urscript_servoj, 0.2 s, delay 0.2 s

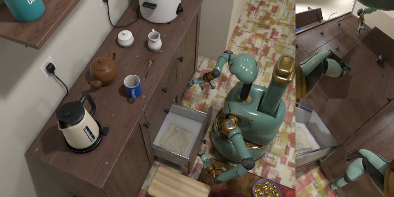R joints 84 48 106 138 54 87 -107, 374 -90 336, 13 4 -99, 96 25 13, 80, tips 13 -7 104, 18 85 105, 3 86 105. L joints 85 137 51 105 3 -67 -133, 189 332 266, 58 -41 -70, -58 40 -71, 0, tips 12 -39 102, 18 -39 104, 5 -40 104. Torso joints 29. Camera 16 1059 2068, 30 -46 -84, -90 -42 -10
servoj([1.4739, 0.8425, 1.8477, 2.4144, 0.9340, 1.5208, -1.8760]) # right
rq_move(3) # right
set_thumb([0.013, -0.007, 0.104]) # right
set_index([0.018, 0.085, 0.105]) # right
set_middle([0.003, 0.086, 0.105]) # right
servoj([1.4820, 2.3825, 0.8842, 1.8255, 0.0559, -1.1610, -2.3214]) # left
rq_move(255) # left
set_thumb([0.012, -0.039, 0.102]) # left
set_index([0.018, -0.039, 0.104]) # left
set_middle([0.005, -0.040, 0.104]) # left
set_torso([0.029])

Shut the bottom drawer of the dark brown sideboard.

servoj([1.4722, 0.8430, 1.8461, 2.4153, 0.9311, 1.5200, -1.8754]) # right
rq_move(4) # right
set_middle([0.003, 0.085, 0.105]) # right
servoj([1.5134, 2.3661, 0.8433, 1.8014, 0.0454, -1.1542, -2.3390]) # left
set_thumb([0.016, -0.060, 0.091]) # left
set_index([0.015, -0.024, 0.096]) # left
set_middle([0.004, -0.033, 0.100]) # left
